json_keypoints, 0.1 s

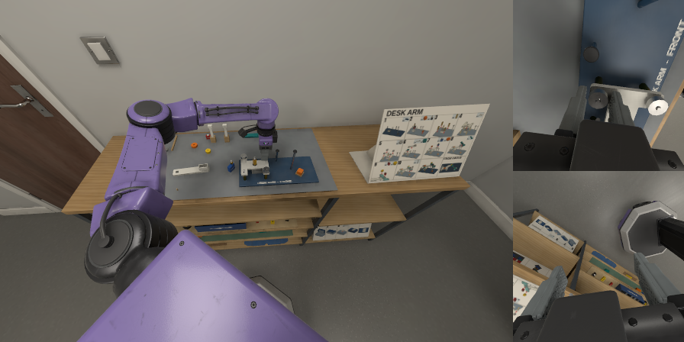R 391 -335 301, 0 0 -100, -99 11 0, 94. L 558 299 82, 0 0 -100, -82 -57 0, 33. Base. Head 34 52. Camera 113 42 615, 52 34 -78, 56 -83 0
{"right": {"points": [390.8, -335.1, 421.4, 447.5, -341.3, 301.4, 334.1, -329.3, 301.4]}, "left": {"points": [557.8, 299.0, 202.4, 536.4, 284.0, 82.3, 579.8, 314.5, 82.5]}, "base": [0.0, 0.0, 0.000], "head": [0.589, 0.901]}

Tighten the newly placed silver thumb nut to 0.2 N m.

{"right": {"points": [390.7, -335.2, 421.3, 447.4, -341.4, 301.3, 334.0, -329.4, 301.3]}, "left": {"points": [558.2, 298.8, 202.2, 549.4, 274.2, 82.1, 567.0, 324.3, 82.3]}, "base": [-0.1, 0.0, 0.000]}
